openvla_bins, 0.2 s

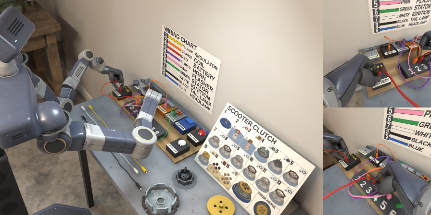R -101 -10 1659, -53 47 71, 50 -50 71, 0, tips 16 35 125, 16 55 126, 6 45 63, -10 43 56, -22 42 51. L -224 -105 1776, 29 94 20, -81 35 -47, 0, tips 12 -38 124, 16 -57 126, 7 -45 63, -10 -43 56, -22 -42 51. Base. Camera 1114, 4 -77 -63

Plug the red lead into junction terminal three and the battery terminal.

128 124 126 128 128 128 1 128 128 128 128 128 128 128 128 128 128 128 128 128 128 128 129 125 126 128 128 128 0 128 128 128 128 129 128 128 128 128 128 128 128 128 128 128 128 128 128
